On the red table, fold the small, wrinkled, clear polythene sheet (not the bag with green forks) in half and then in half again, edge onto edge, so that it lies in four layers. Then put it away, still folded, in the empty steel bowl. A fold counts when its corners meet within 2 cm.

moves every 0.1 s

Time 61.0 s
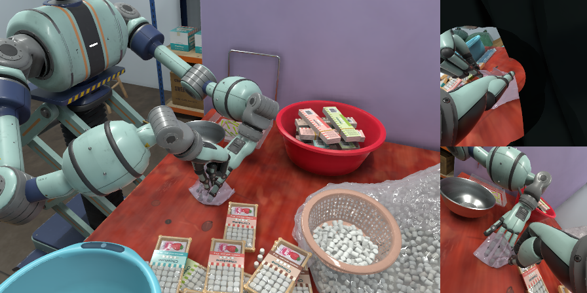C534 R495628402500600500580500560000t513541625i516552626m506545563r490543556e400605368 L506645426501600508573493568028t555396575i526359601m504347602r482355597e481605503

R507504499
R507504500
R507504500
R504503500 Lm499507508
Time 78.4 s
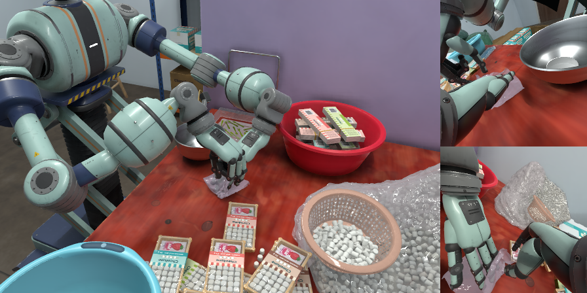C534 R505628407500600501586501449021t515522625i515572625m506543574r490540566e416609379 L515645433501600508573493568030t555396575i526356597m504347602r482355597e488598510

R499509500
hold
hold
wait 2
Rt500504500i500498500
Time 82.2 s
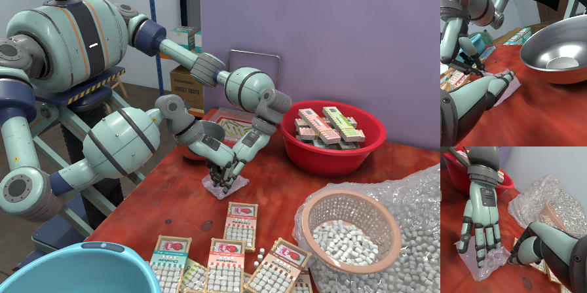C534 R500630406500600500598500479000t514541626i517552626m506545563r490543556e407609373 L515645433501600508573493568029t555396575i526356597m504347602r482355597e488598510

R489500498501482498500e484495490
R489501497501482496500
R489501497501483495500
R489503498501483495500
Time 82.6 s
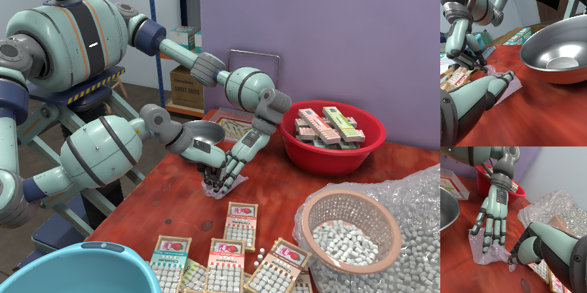C534 R496630405505600501600495502000t514541626i517552626m506545563r490543556e397607368 L515645433502600508573493568029t555396575i526356597m504347602r482355597e488598510

R490504498501483495500
R490504497501483494500
R490504497501483494500
R490504497501483494500
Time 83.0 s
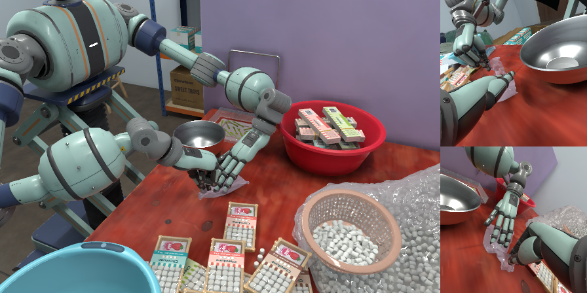C534 R492632404513599504595487527000t513541626i517552626m506545563r490543556e387606364 L515645433501600508573493568029t555396575i526356597m504347602r482355597e488598510

R493502497501487496500 Lm499506507
R496501499
hold
R499500501500500500500
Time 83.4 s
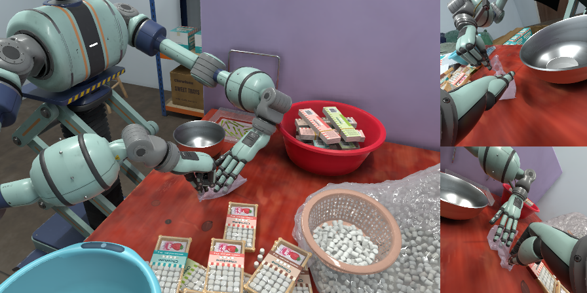C534 R490633403516599507591483538000t513541626i517552626m506545563r490543556e384605363 L515645433501600508573493568030t555396575i526356597m504347602r482355597e488598510

hold
hold
Lm499506506
hold
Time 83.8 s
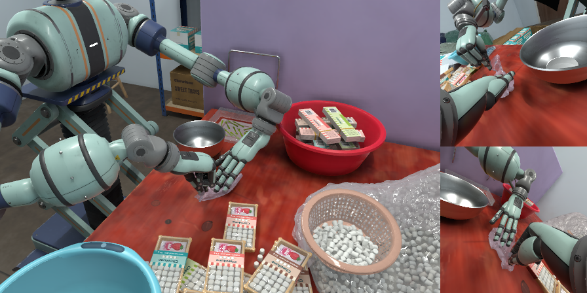C534 R490633403516599507591483538000t513541626i517551626m506545563r490543556e384605363 L515645433501600508573493568029t555396575i526356597m504347602r482355597e488598510

hold
hold
hold
hold
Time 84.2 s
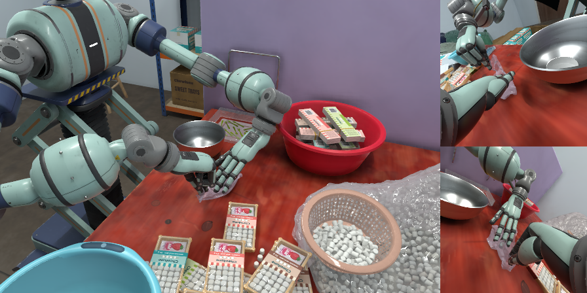C534 R490633403516599507591483538000t513541626i517551626m506545563r490543556e384605363 L515645433501600508573493568030t555396575i526356597m504347602r482355597e488598510

hold
hold
hold
hold
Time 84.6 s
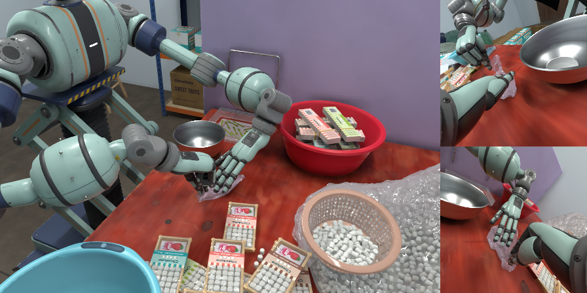C534 R490633403516599507591483538000t513540626i517551626m506545563r490543556e384605363 L515645433501600508573493568030t555396575i526356597m504347602r482355597e488598510

hold
hold
hold
hold
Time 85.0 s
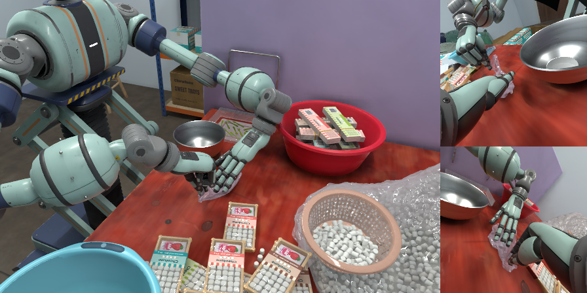C534 R490633403516599507591483538000t513540626i517551626m506545563r490543556e384605363 L515645433501600508573493568030t555396575i526356597m504347602r482355597e488598510

R497502498501496498500
R494505495501492497500
R493507493501491497500
R493506494502491497500
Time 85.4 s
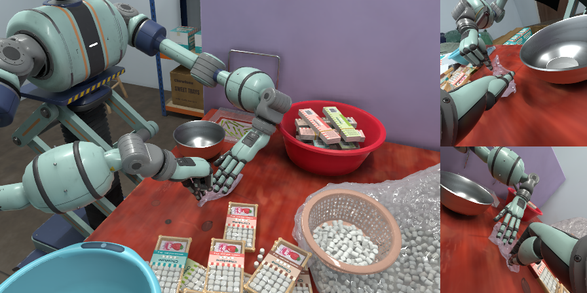C534 R488635401519598510586479547000t512541626i517551626m506545563r490543556e381605363 L515645433501600508573493568029t555396575i526356597m504347602r482355597e488598510

R494506495502491497500
R494507495502491498500
R494506496502492498500
R495506496501494498500
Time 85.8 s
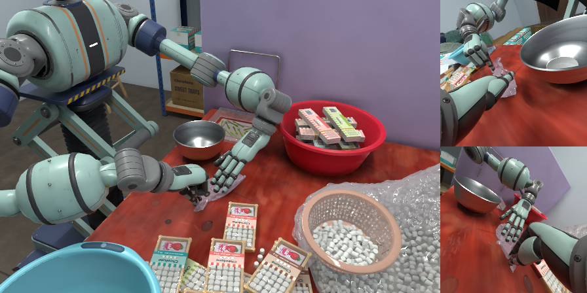C534 R486638400520597515578474556000t512540626i517551626m506545563r490543556e378605363 L515645433501600508573493568030t555396575i526356597m504347602r482355597e488598510

R495506496501494498500
R496506496501494498500 Lm500506506
R497504498
hold
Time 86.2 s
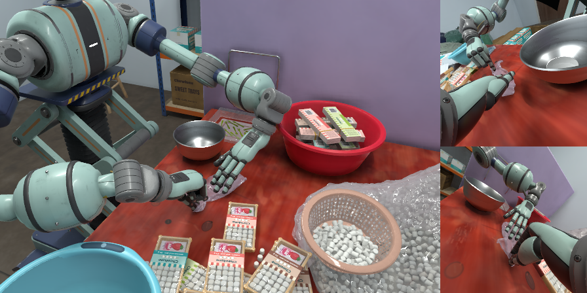C534 R485640398522596518574472561000t512541626i517551625m506545563r490543556e377607363 L515645433501600508573493568030t555396575i526356597m505347602r482355597e488598510

hold
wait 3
Lm499506507
hold
hold
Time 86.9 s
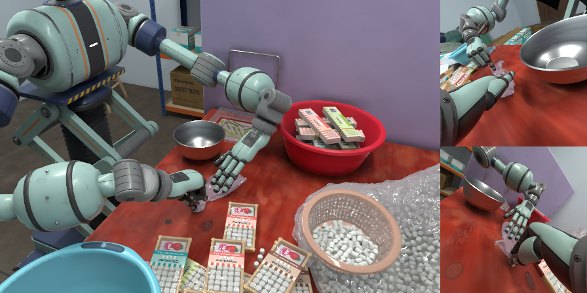C534 R485640398521596518574472561000t512541626i517551625m506545563r490543556e377607363 L515645433501600508573493568030t555396575i526356597m504346602r482355597e488598510

Rt504511497i501493497m500500502r500500502 Lm499507507
Rt503497499i499506500m500498507r500499505
Rt503486499i498519501m500500508r500499505
Rt503485498i498520500m500500506r500498507
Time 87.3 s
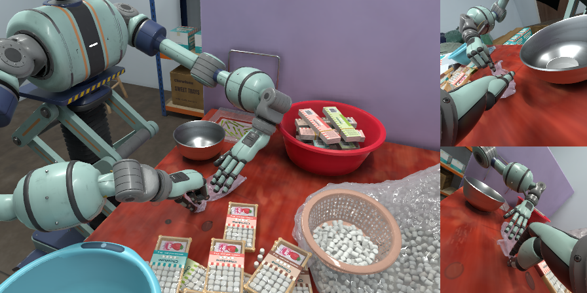C534 R485640398521596518574472561003t514534625i516561627m506544570r490542561e377607363 L515645433501600508573493568029t555396575i526356597m504347602r482355597e488598510

Rt502487499m500500505r500499505
Rt501490499i500505499r500499504
Rt501492500
Rt500494500i500499500m500500501
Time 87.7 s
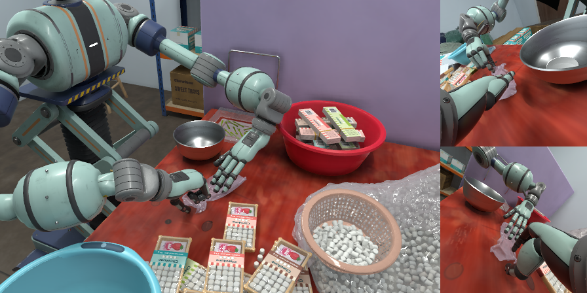C534 R485640398521596518574472561016t516525623i516570625m506544574r490540566e377606363 L515645433501600508573493568029t555396575i526356597m504347602r482355597e488598510

Rt500495501 Lm499506507
hold
Rt499496502
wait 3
R496497497t499497501
R494493495
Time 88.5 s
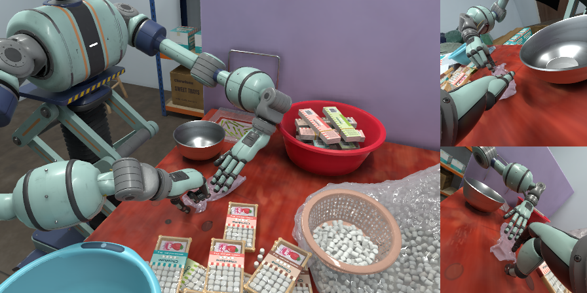C534 R485639398521596517574473561019t515523625i515569625m506544574r490540566e376606363 L515645433501600508573493568030t555396575i526356597m504346602r482355597e488598510

R493488495t499500500 Lm499505505
R493485495499500501500t500503499 Lm499506506
R493481496495501506500
R493478498491502512500
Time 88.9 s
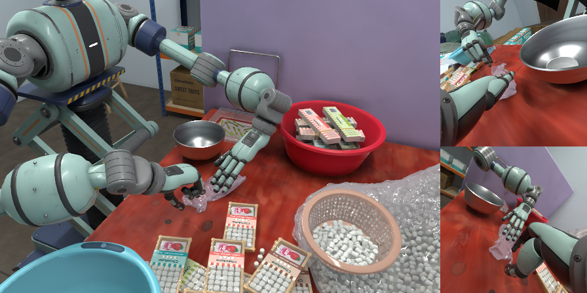C534 R482635396520597516575475561018t515523624i515569625m506544574r490540566e375602361 L515645433501600508573493568030t555396575i526356597m504347602r482355597e488598510

R492476498489503514500t500501500
R492476498489502514500
R495485499493501509500
R498494500
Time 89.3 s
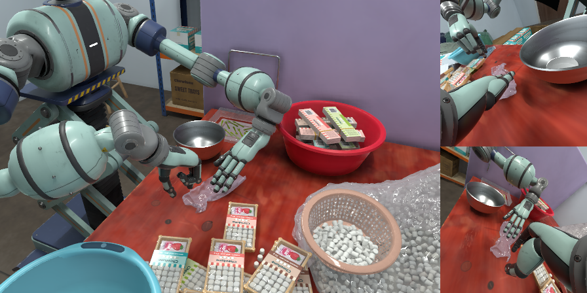C534 R479625394501600501579499561016t515525624i515569625m506544574r490540566e383596360 L515645433501600508573493568030t555396575i526356597m504347602r482355597e488598510

hold
hold
hold
L497498502
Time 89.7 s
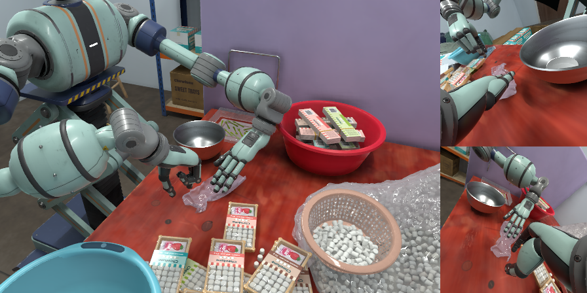C534 R479625394500600500579500561016t515525624i515569625m506544574r490540566e383596360 L515645433501600508573493568029t555396575i526356597m504347602r482355597e488598510

L497494502
L498491502
L498489502m500503502
L499484502m501498498
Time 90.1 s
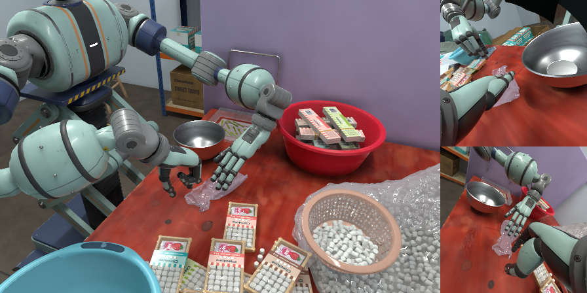C534 R479625394500600500579500561016t515525624i515569625m506544574r490540566e383596360 L516642434502599510573491568027t555396575i526356597m504352608r482355597e489597510

L500481502m501495495
L501478503m501495495
L501476503m500497497
L502475504
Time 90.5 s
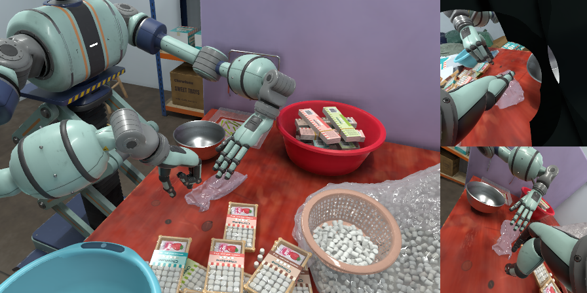C534 R479625394500600500579500561016t515525624i515569625m506544574r490540566e383596360 L517634434503599510573491568029t555396575i526356597m505347602r482355597e490592510

L502476503
L500484503
hold
hold
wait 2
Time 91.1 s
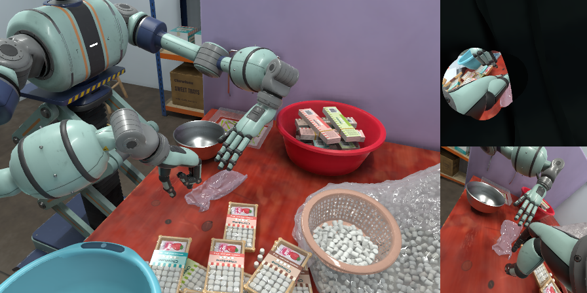C534 R479625394500600500579500561016t515525624i515569625m506544574r490540566e383596360 L518627434503599510573491568030t555396575i526356597m504346602r482355597e491589510

R491500495500499500500 L496510502498500500500
R483500490500498501500 L494522504496500500500
R480501487501498502500 L494527505496500500500
R480501487501497502500 L494525504496500500500
